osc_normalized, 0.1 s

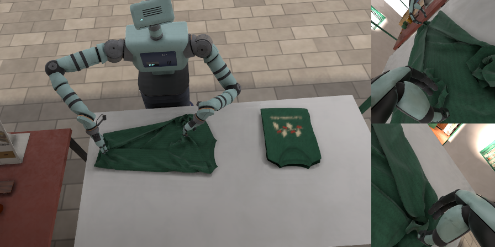R 507 -323 59, -3 -1 -100, 94 35 -3, 33, tips 13 17 105, 17 62 105, 3 62 105. L 444 145 57, -1 4 -100, -44 90 4, 35, tips 13 -15 105, 18 -63 105, 3 -64 105. Base. Camera 1093 134 1284, -50 -1 -87, 5 100 -4

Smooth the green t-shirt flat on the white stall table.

[0.018, 0.007, 0.034, 0.004, -0.005, 0.025, 0.19, 0.000, 0.000, 0.000, 0.000, 0.000, 0.000, 0.000, 0.000, 0.000, 0.001, 0.012, 0.040, -0.003, -0.014, 0.019, 0.12, 0.000, 0.000, 0.000, 0.000, 0.000, 0.000, 0.000, 0.000, 0.000, 0.000, 0.000, 0.000]
